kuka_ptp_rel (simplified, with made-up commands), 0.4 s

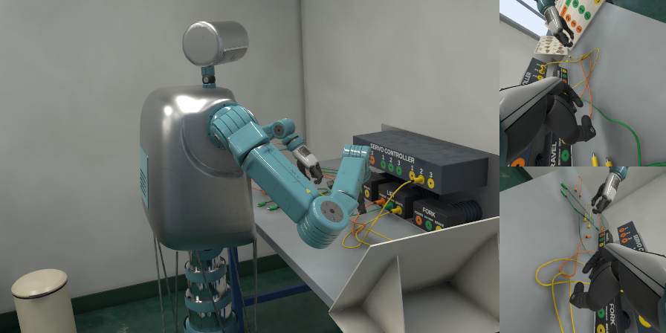R joints 34 43 -35 120 58 -71 -29, 446 -162 111, 23 -8 -97, 30 95 0, 13, tips 17 27 107, 17 66 108, 6 44 74. L joints 36 46 -40 120 58 -68 -26, 446 159 110, 25 8 -97, -30 95 0, 12, tips 17 -28 106, 17 -66 108, 7 -44 74. Torso joints 319. Base. Camera -275 -1385 653, 29 92 -26, 94 -32 -7

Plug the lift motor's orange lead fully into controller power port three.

R: GRIP(12.8)
L: PTP_REL {A1 3.10, A2 -7.55, A3 -2.10, A4 -7.47, A5 -14.31, A6 -0.05, A7 7.03}
L: GRIP(11.9)
SET_base({forward -0.1, left -0.3, turn_left -0.02})
